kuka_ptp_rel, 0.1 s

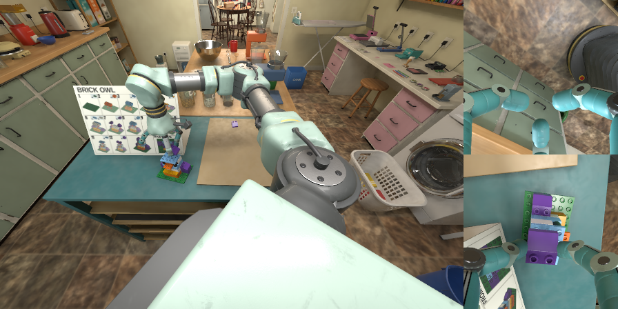R joints 86 48 -82 104 -127 115 109, 487 -244 999, -2 5 -100, 2 100 5, 89, tips 0 -23 146, 18 16 149, -95 55 129. L joints 124 79 -107 117 -122 127 -84, 361 426 1093, -1 0 -100, 21 -98 0, 27, tips 0 22 133, 18 -11 133, -18 -10 133. Torso joints 400. Base. Head -54 50. Camera 71 -61 1431, 38 -52 -77, -81 -59 0

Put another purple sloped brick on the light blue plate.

R: PTP_REL {A1 -0.42, A2 -1.08, A3 -0.03, A4 -1.38, A5 -0.20, A6 -0.50, A7 -0.09}
R: GRIP(73.8)
L: GRIP(26.6)
